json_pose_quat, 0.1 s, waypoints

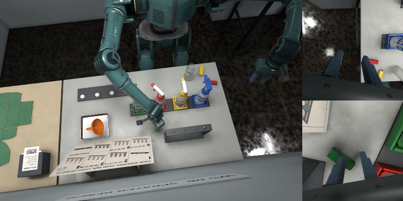R 525 -131 36, 0 0 -100, -88 -47 0, 32. L 435 374 254, 14 -4 -99, -26 -97 0, 40. Base. Camera 749 -167 1021, -34 3 -94, 13 99 -1
{"right": {"position": [0.525, -0.131, 0.036], "rotation": [0.001, -0.859, 0.513, 0.000], "gripper": 0.032}, "left": {"position": [0.435, 0.374, 0.254], "rotation": [0.009, 0.989, -0.129, 0.070], "gripper": 0.040}, "base": [0.000, 0.000, 0.000]}

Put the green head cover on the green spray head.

{"right": {"position": [0.530, -0.126, 0.042], "rotation": [0.001, -0.894, 0.448, 0.001], "gripper": 0.036}, "left": {"position": [0.434, 0.374, 0.254], "rotation": [0.010, 0.989, -0.127, 0.074]}}
